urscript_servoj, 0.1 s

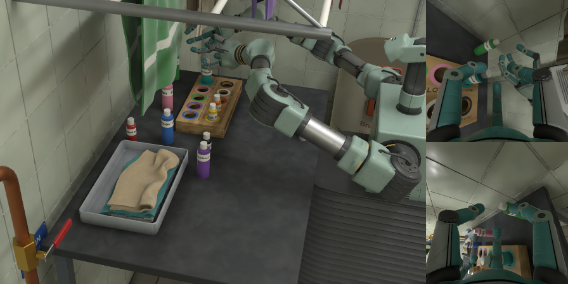R joints 88 52 -63 78 -103 48 -19, 733 -308 141, 84 46 -29, -26 -14 -96, 51, tips 0 -34 147, 29 16 147, -29 17 146. L joints 113 0 -96 81 -145 56 60, 640 -211 151, 77 -53 -35, 30 -19 93, 42, tips 0 29 147, 25 -15 146, -25 -14 146. Torso joints 11. Base. Camera 225 1485 1027, 19 -80 -57, -97 -25 3
servoj([1.5336, 0.9116, -1.0956, 1.3592, -1.7961, 0.8454, -0.3367]) # right
rq_move(163) # right
set_thumb([0.000, -0.034, 0.147]) # right
set_index([0.029, 0.016, 0.147]) # right
set_middle([-0.029, 0.017, 0.146]) # right
servoj([1.9724, -0.0077, -1.6748, 1.4160, -2.5380, 0.9830, 1.0393]) # left
rq_move(179) # left
set_thumb([0.000, 0.029, 0.147]) # left
set_index([0.025, -0.015, 0.146]) # left
set_middle([-0.025, -0.014, 0.146]) # left
set_torso([0.011])
set_base([0.000, 0.000, 0.0000])

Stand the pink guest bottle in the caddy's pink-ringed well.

set_index([0.028, 0.017, 0.147]) # right
set_middle([-0.029, 0.017, 0.147]) # right
servoj([1.9733, 0.0092, -1.6741, 1.4302, -2.5366, 0.9813, 1.0368]) # left
rq_move(177) # left
set_thumb([0.000, 0.030, 0.147]) # left
set_middle([-0.026, -0.014, 0.146]) # left
set_base([0.000, 0.000, 0.0001])
